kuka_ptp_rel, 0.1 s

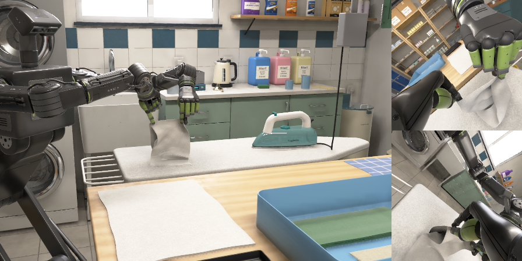R joints 92 6 -78 70 119 -66 -69, 469 147 152, 18 27 -95, -56 82 13, 0, tips 15 39 125, 18 52 126, 7 45 63, -10 43 56, -22 42 51. L joints 82 51 -66 83 106 -64 -27, 569 203 143, 6 -19 -98, -55 81 -19, 0, tips 7 -53 120, 20 -33 118, 7 -46 62, -10 -43 56, -22 -42 51. Torso joints 380. Camera 1248 -1046 462, -44 87 -24, 89 45 1

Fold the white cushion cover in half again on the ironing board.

R: PTP_REL {A1 -0.11, A2 -1.14, A3 -0.27, A4 0.41, A5 -0.76, A6 1.04, A7 1.27}
L: PTP_REL {A1 -0.74, A2 1.92, A3 0.60, A4 1.18, A5 0.74, A6 -0.27, A7 -0.76}
